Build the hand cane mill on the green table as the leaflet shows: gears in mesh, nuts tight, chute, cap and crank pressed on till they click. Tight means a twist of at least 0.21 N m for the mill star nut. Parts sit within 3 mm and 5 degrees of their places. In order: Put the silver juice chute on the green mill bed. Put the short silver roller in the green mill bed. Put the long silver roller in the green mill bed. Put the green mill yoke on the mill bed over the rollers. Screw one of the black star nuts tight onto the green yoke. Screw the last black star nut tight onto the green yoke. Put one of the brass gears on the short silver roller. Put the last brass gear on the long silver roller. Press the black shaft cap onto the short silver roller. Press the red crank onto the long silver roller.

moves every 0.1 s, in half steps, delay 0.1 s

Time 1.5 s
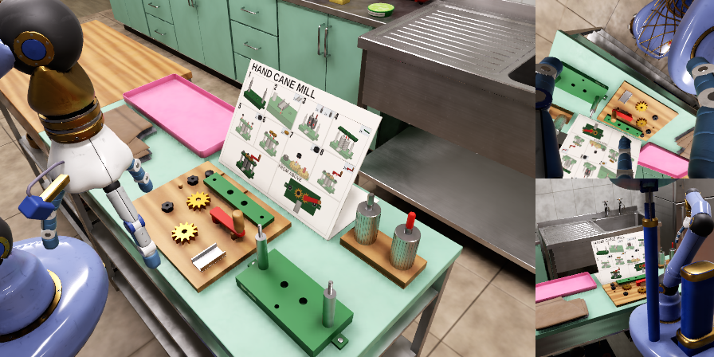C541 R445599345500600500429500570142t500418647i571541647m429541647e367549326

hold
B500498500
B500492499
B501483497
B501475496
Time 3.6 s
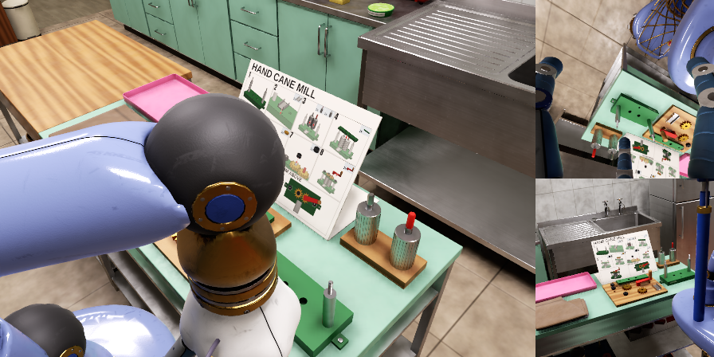C541 R491599294500600500433499575142t500418647i571541647m429541647e411549280

hold
hold
hold
hold
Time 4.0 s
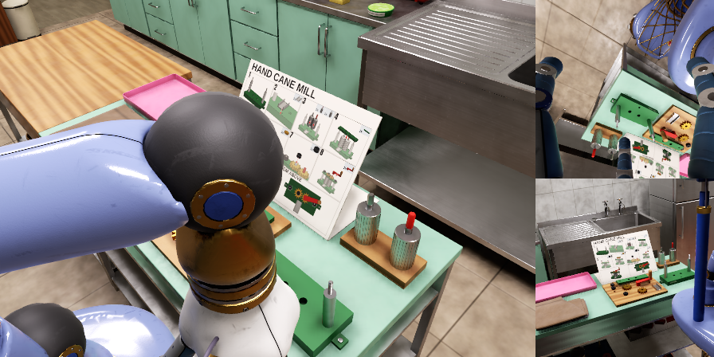C541 R490599294500600500433500575142t500418647i571541647m429541647e411549280

R500494500
R500482500e500482500
R500466500e500464500
R500458500e500456500
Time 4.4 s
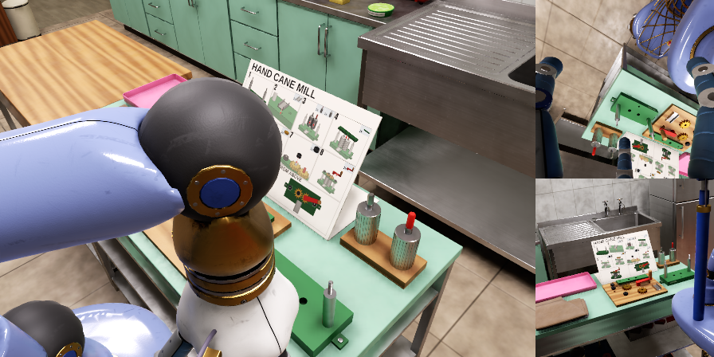C541 R490596294500600500433500575142t500418647i571541647m429541647e411548280

R500460500e500458500
R500470500e500468500
Re500484500
hold
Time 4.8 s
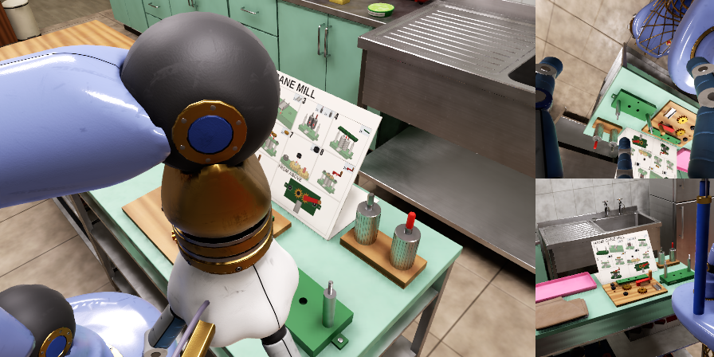C541 R490588294500600500433500575142t500418647i571541647m429541647e411539280

hold
hold
hold
R495514521t500505500i495497500m505497500
R488532547t500511500i491495500m509495500
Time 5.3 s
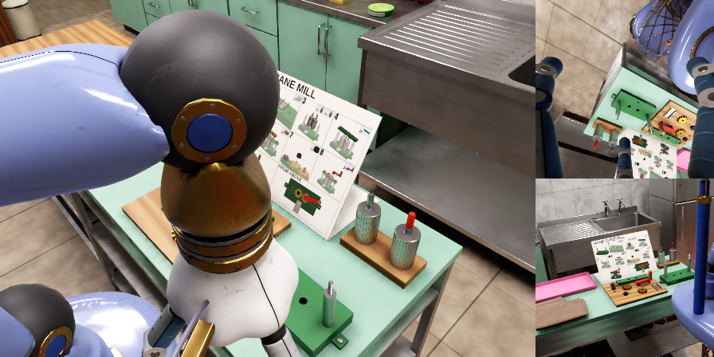C541 R490589295500600500433500575142t500418647i571541647m429541647e411539280

R479546567t500511500i490494500m510494500
R475554580t500509499i491495499m509495499
R473558586t500507500i491495500m509495500
R472560590t500505500i490495500m510495500
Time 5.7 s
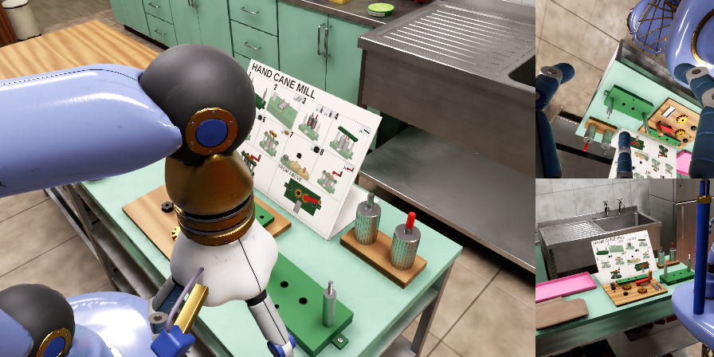C541 R486599310500600500433500575119t500432647i558533647m442533647e409539282

R472560590t500506500i490494500m510494500
R472560590t500507500i490494500m510494500
R472562590t500508500i490494500m510494500
R471562592t500508500i490494500m510494500
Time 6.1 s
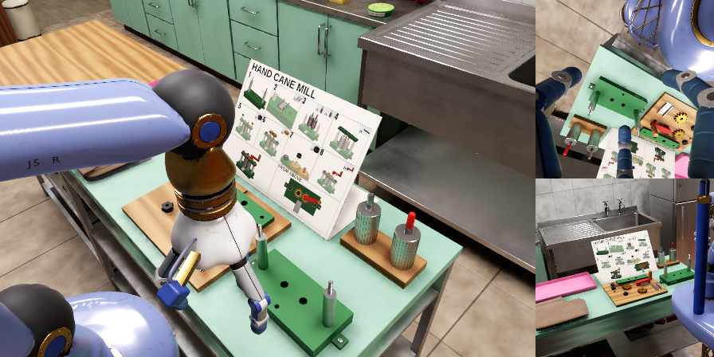C541 R479614331500600499433500575092t500441647i545526647m455526647e412536288

R472562590t500508500i490494500m510494500
R474562590t500508500i490494500m510494500
R474562590t500508500i489494500m511494500
R474562590t500511500i489494500m511494500
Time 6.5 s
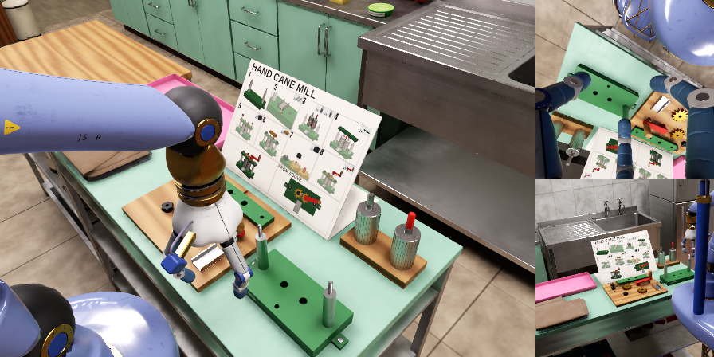C541 R473628351500600499433501575066t500452647i532519647m468519647e419532301

R474562590t500512500i489494500m511494500
R474562590t500512500i489494500m511494500
R474562590t500512500i495497500m505497500
R476562589t500512500i495497500m505497500
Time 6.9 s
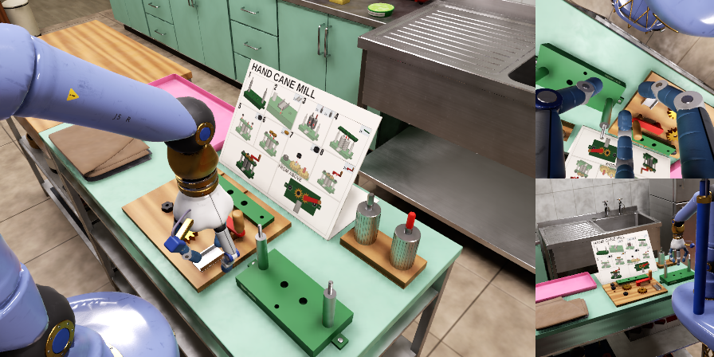C541 R468640368500600499433501575041t500465647i521512647m479512647e424530316

R474562588t500513500
R474560588t500503499i493496498m507496498
R474558588t500509496i485491493m515491493
R475556585t500502499i499499499m501499499
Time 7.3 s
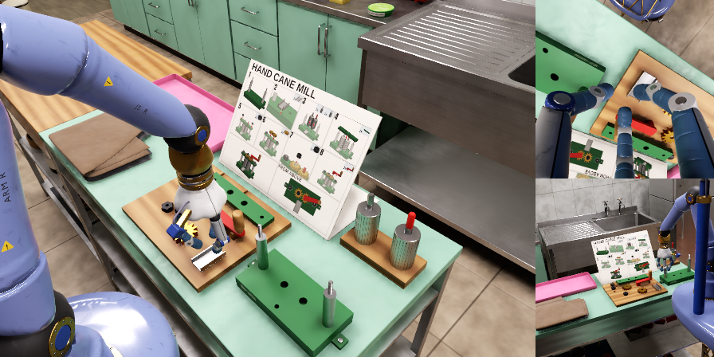C541 R463654387500600499433501575024t500476646i516509646m484509646e427533338

R479548573t500508498i495497497m505497497
R484540560t500499502i508505503m492505503e498526563
R490528543e495520545
R492518529
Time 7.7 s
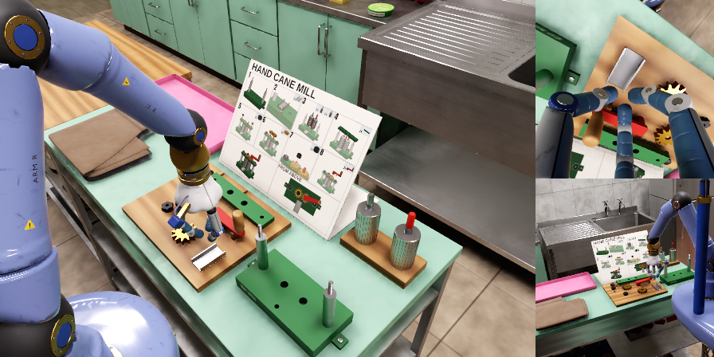C541 R459664402500600499433500575020t500480646i515509645m485509645e428541357

hold
R499502504
hold
hold
R500498500500502500500
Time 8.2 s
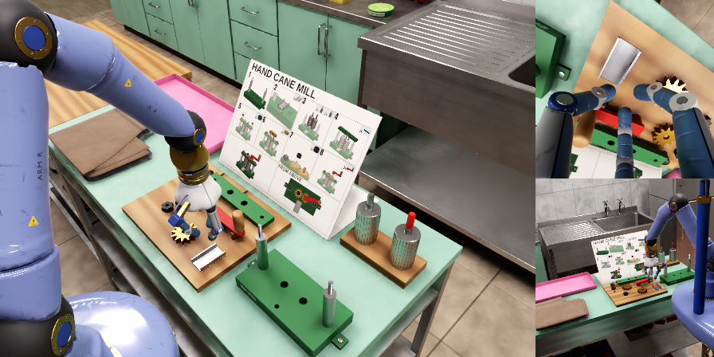C541 R458665404500600500433500575025t500479646i517510646m483510646e428541359

hold
R500510500
R501530498
R501542498
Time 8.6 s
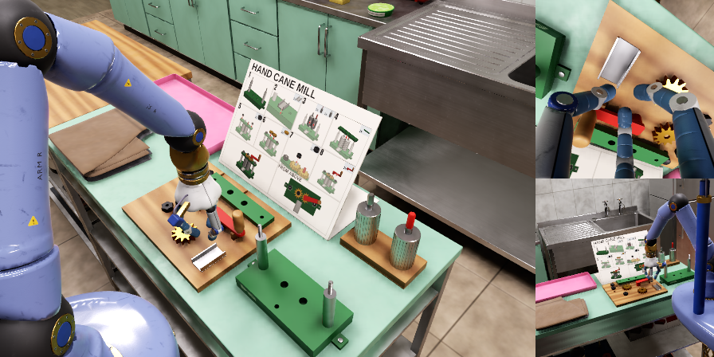C541 R458666404500600500434500575025t500479646i518510646m482510646e428542359

R500544500
R502538501t500505500i497498500m503498500
R500528500
R501516498t500505500i496498500m504498500
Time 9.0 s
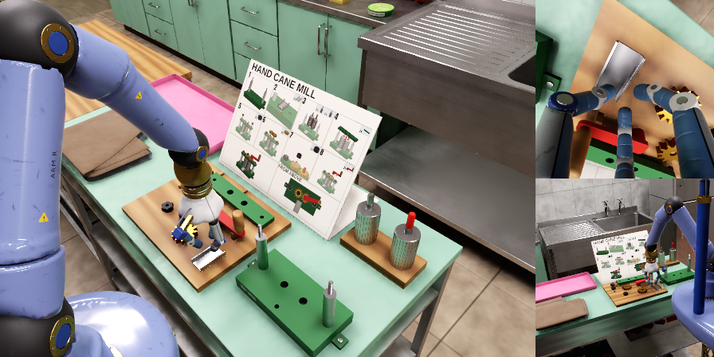C541 R458675404500600500434500575024t500480646i517510646m483510646e430546365

R501506498t500505500i496498500m504498500
R500502500t500505500i496498500m504498500
Rt500505500i496498500m504498500
Rt500505500i496498500m504498500
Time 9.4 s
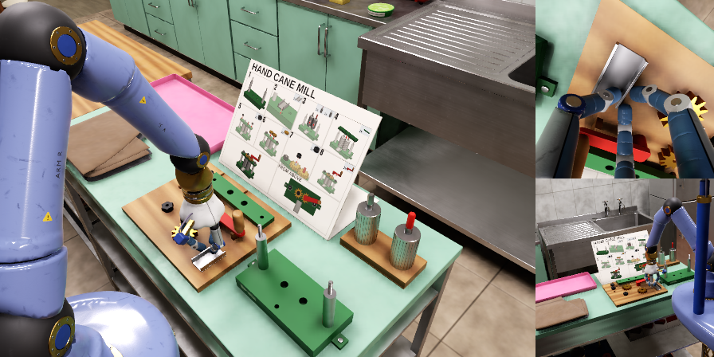C541 R458677404500600500434500575012t500487647i513507646m487508646e431547367

Rt500499500i496498500m504497500
Ri496497500m504497500
Rt500499499i496497500m504497500
Ri496497500m505497500
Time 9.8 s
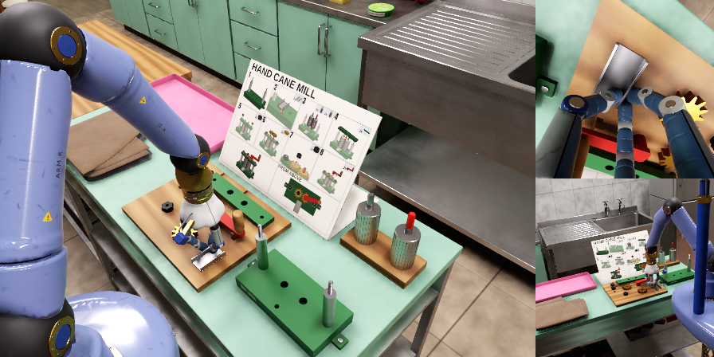C541 R458677404500600500434500575006t500488647i508505647m491505647e431547367

Rt500505498i495497497m506496497
Rt500515492i483490487m517490487
R500486500t500523486i474485477m526485476
R500462500t500524484i472484474m528484473
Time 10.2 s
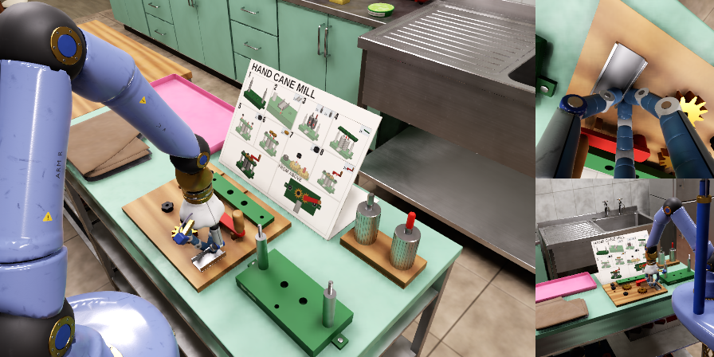C541 R458677404500600500434500575000t500489646i506503646m495503646e431546366

R503440499t500524485i472484475m527484475
R506424496
R510416491
R517414482
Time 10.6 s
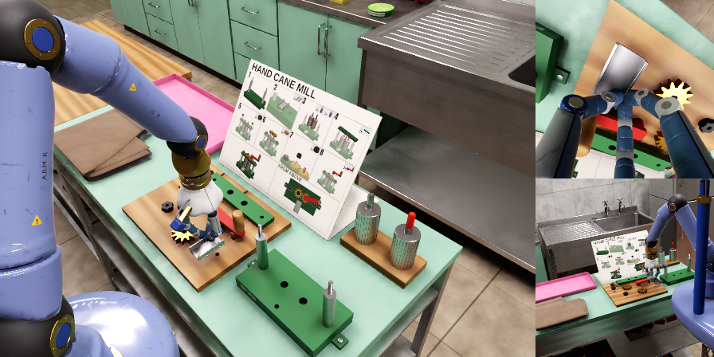C541 R459666403500600500434499575000t500490645i505503645m495503645e429541359

R527420469
R541430453
R552450440
R562474430
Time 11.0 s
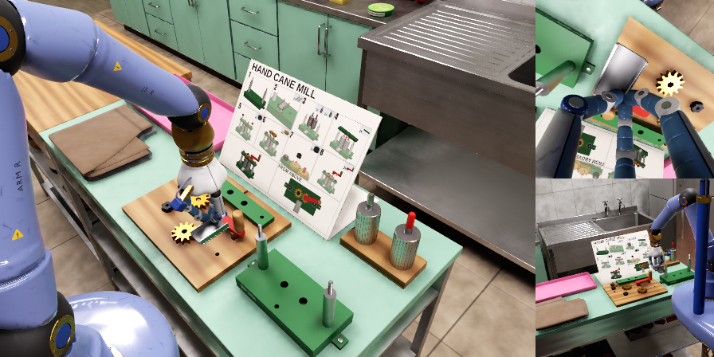C541 R464648397500600501434499575000t500490645i505503645m495503645e428535344

R568490424
R571498423
R568514424
R567534428e524508517
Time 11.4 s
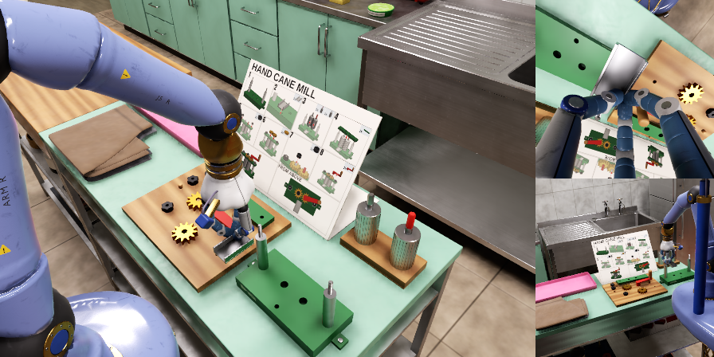C541 R478645381499600501434499575000t500490645i505503645m495503645e430533336

R555554443
R536572462
R518578477
R508570490
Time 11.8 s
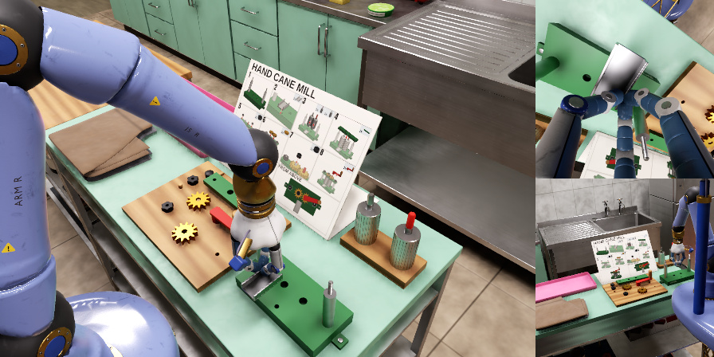C541 R490656368499600500434499575000t500490645i505503645m495503645e438536343

R501554498
R500536500
R500520500
R500508500
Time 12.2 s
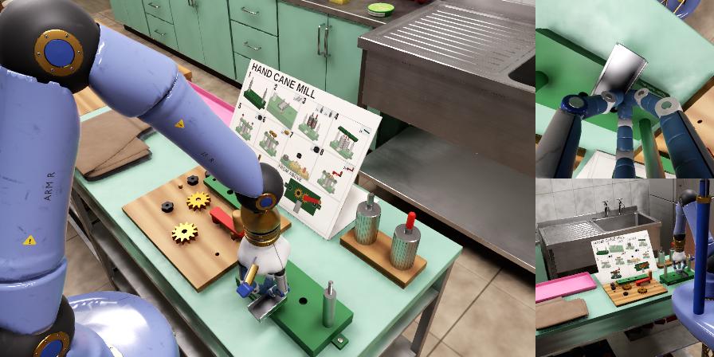C541 R491668367499600500434500575000t500490645i505503645m495503645e445541349

hold
hold
hold
R500500500
R499504502498500499500
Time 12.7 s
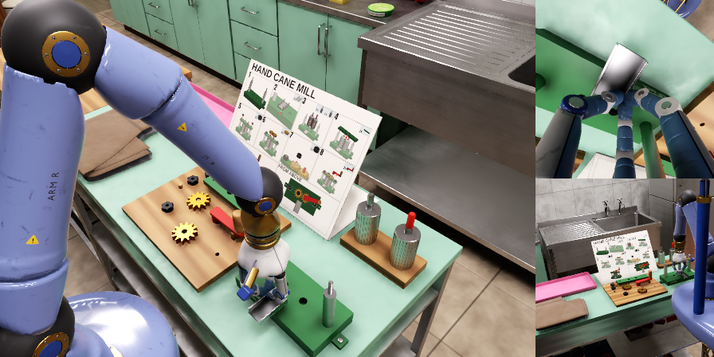C541 R491669367500600500434500575000t500490645i505503645m495503645e445541350

R499506502
R500508500
R500508500
R500508500
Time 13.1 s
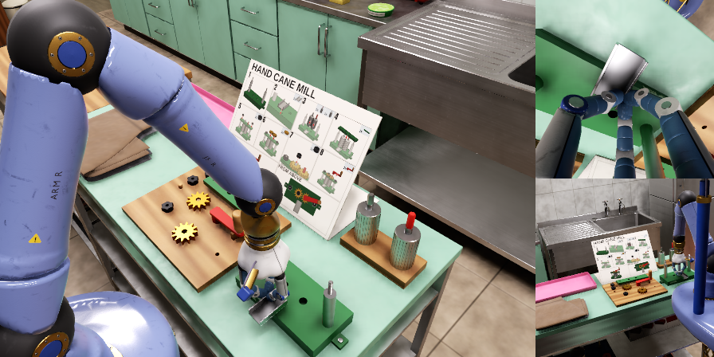C541 R491671367500600499434501575000t500490645i505503645m495503645e446542351

R500506500
R500506500
R500506500
R501506498
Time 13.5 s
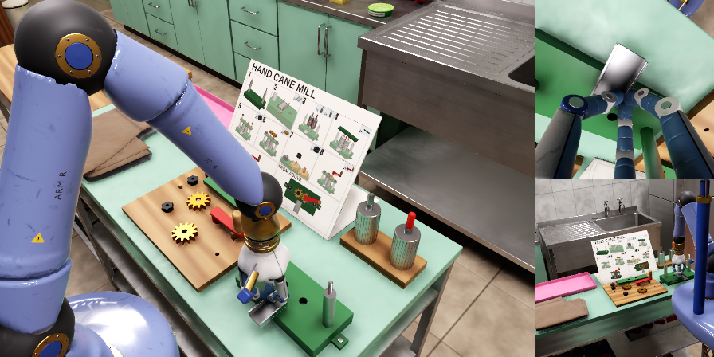C541 R491673367500600499434501575000t500490645i505503645m495503645e447543352

R501506498
R500506500
R500506500
R500506500
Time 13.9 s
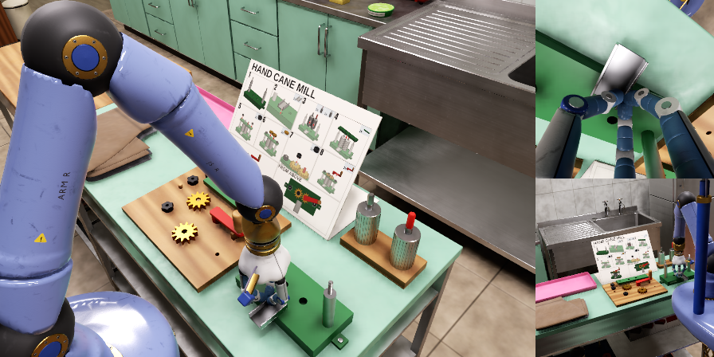C541 R491674367500600499434501575000t500490645i505503645m495503645e448543353

R500508500
R500510500
R500500500
Rt500522486
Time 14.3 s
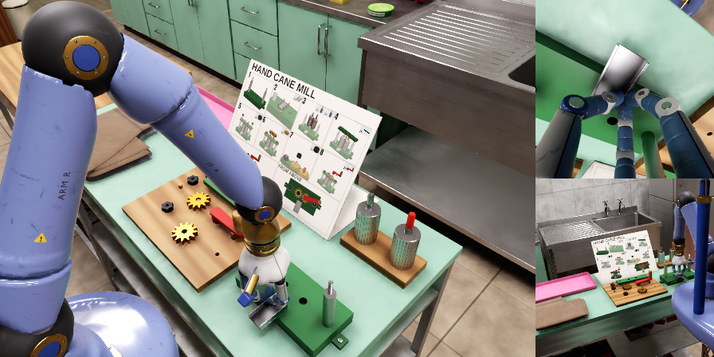C541 R491674367500600499434501575000t500491645i505504645m495504645e448543353

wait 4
R500498500
R500494500
hold
hold
hold
R500496500t500512493i485491489m515491489
R501498498t500501500i499500500m501500500
Rt500499500i501500500m499500500
Rt500498500i501500500m499500500
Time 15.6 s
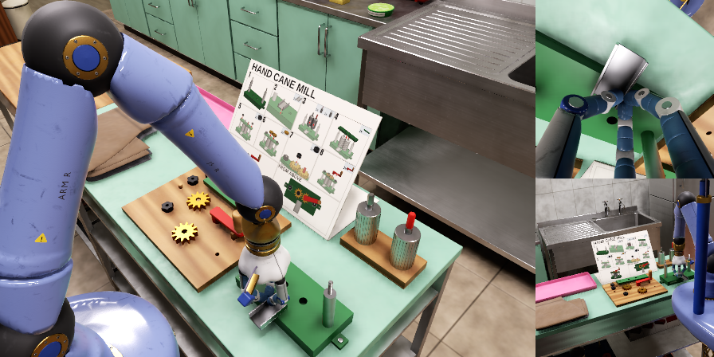C541 R491674367500600499434500575000t500490646i506504646m494504646e448543352

R500500500t500498499i501500499m499500499
Rt500498499i502500499m498500499
Rt500492500i509504500m491504500
Rt500493501i510505500m490505500
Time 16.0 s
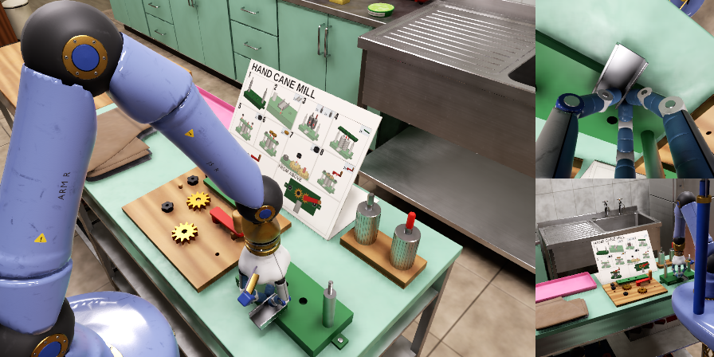C541 R491674367500600499434501575006t500486645i508506646m492506646e448543352

Rt500496501i508504501
R500492500t500499501m496502501
R500466500
R505442504500502500500
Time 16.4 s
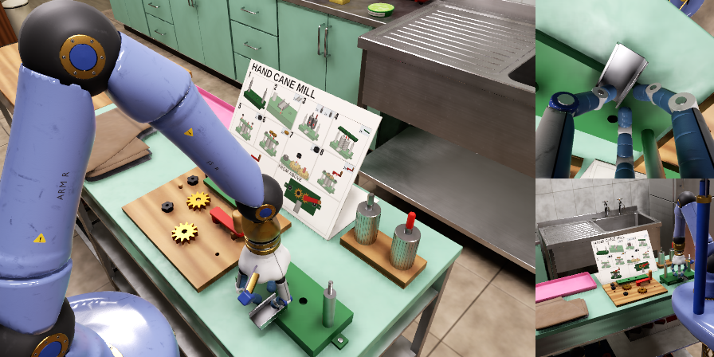C541 R491673367500600499434501575024t500480647i517510646m483510646e448543352

R518424515500506500500
R537422527500510500500t500496500i503502500m497502500
R556432540500514500500t500491500i508505500m492504500
R569444551500518500500t500486500i512507500m488507500
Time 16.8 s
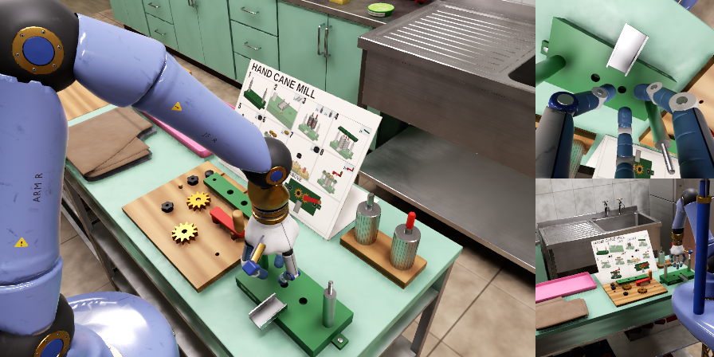C541 R496657371500600500438500579028t500478647i519511646m481511647e441538346

R579454561500520500500t500484500i514508500m486508500
R581462566500520500500e534536550
R583464566502520501500e539542553
R586464565502520501500
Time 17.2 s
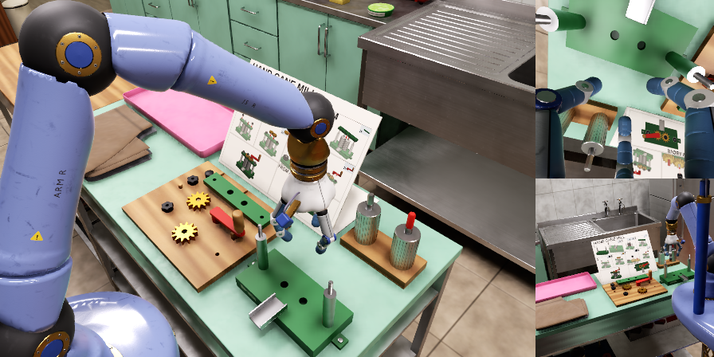C541 R513647384500600499450501587060t500461647i532519647m467519647e447543354

R588464564501522498500
R586470565501522498500
R586484565503524499500
R581502559503524499500
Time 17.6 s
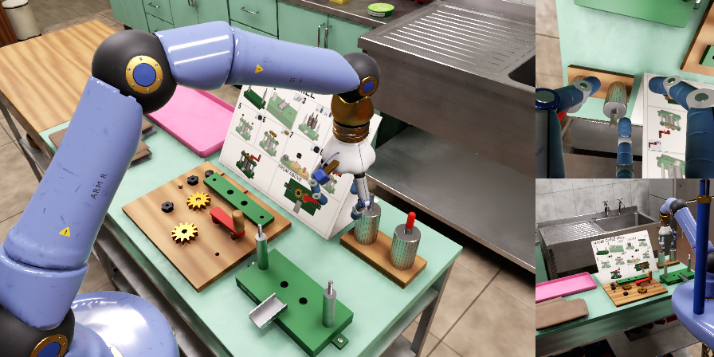C541 R531639398500600499465501594063t500460647i534520647m466520647e458555363

R564522547503520499500
R545534536503516499500
R526534522503510499500
R515526511503506499500
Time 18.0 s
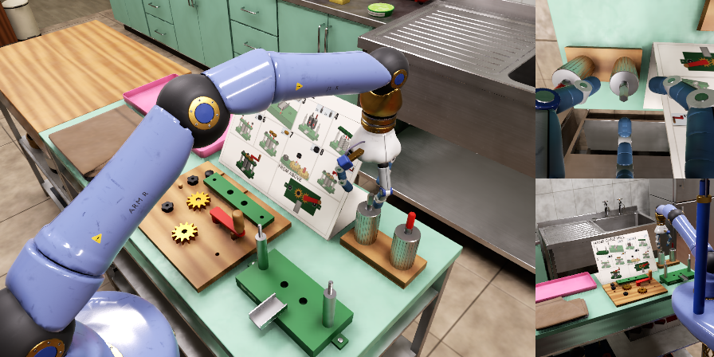C541 R544644407500600499478501598063t500460647i534520647m466520647e471572369

R507512504503504499500
hold
hold
hold
R501520498
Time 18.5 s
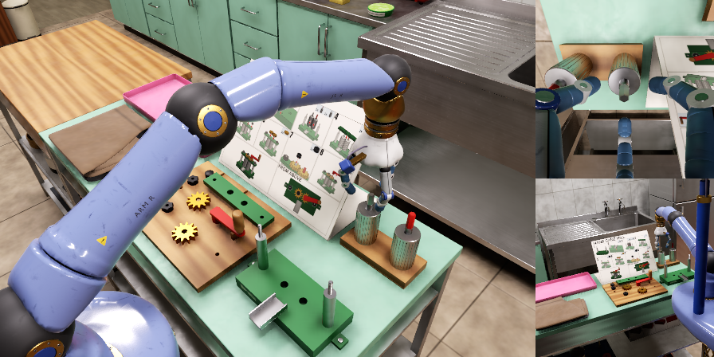C541 R545646408500600500480500598063t500460647i534520647m466520647e473575369

R501540498
R501546498
R501542498t500503500i498498500m503498500
R499532497t500505500i496497500m505497500
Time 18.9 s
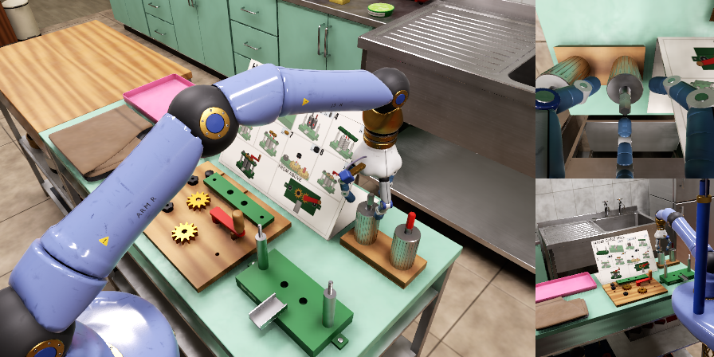C541 R545654408500600500480500598063t500460647i534520647m466520647e474577370

R499522497t500505500
R500510500t500505500i496498500m505497500
R500504500t500505500i496498500m505497500
Rt500505500i496498500m505497500
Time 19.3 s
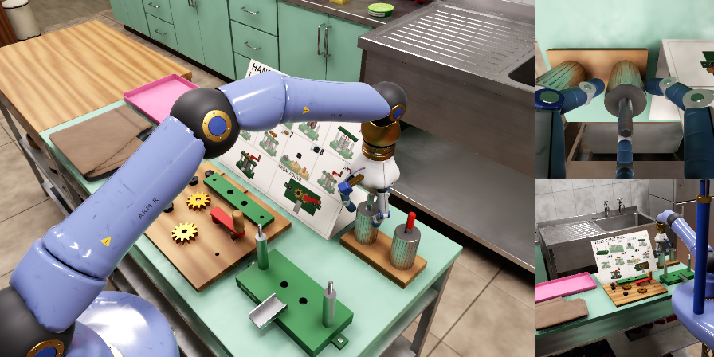C541 R545658407500600500480500598052t500466647i530517646m471517647e474578371

Rt500505500i496498500m505497500
Rt500501500i499500500m502499500
Rt500510496i488493495m514492494
Rt500520492i476486489m525486487
Rt500526487i468482481m533481479
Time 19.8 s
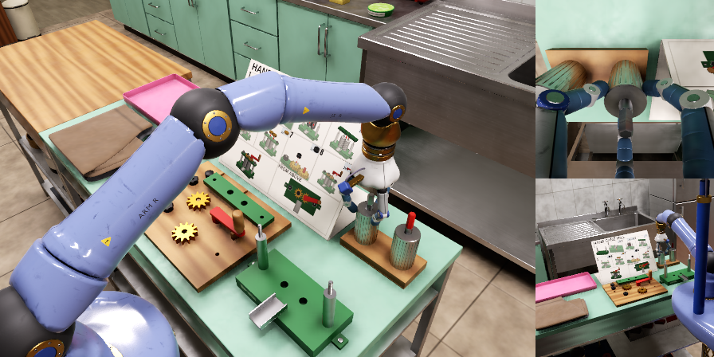C541 R545659407500600500480500598043t500471646i527515646m475515647e474578371

Rt500525488i469482482m532482480
Rm532482481
R498496499
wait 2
R497470497e493492502
R490444492
